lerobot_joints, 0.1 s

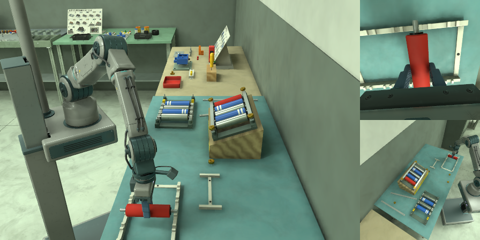R joints 76 52 -17 84 19 46 -65, 94 -594 932, 0 -1 -100, -57 -82 1, 39. Torso joints 614. Base. Camera -188 -1313 1637, 44 77 -46, 86 -51 -3
{"j1.pos": 75.9, "j2.pos": 51.8, "j3.pos": -16.8, "j4.pos": 84.4, "j5.pos": 18.5, "j6.pos": 45.9, "j7.pos": -64.9, "grip.pos": 35, "t1.pos": 613.9, "forward.pos": 0.0, "left.pos": 0.0, "turn_left.pos": 0.0}

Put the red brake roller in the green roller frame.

{"j1.pos": 71.1, "j2.pos": 45.4, "j3.pos": -17.7, "j4.pos": 94.1, "j5.pos": 17.9, "j6.pos": 41.8, "j7.pos": -62.4, "grip.pos": 27, "t1.pos": 613.8, "forward.pos": 0.0, "left.pos": 0.0, "turn_left.pos": 0.0}
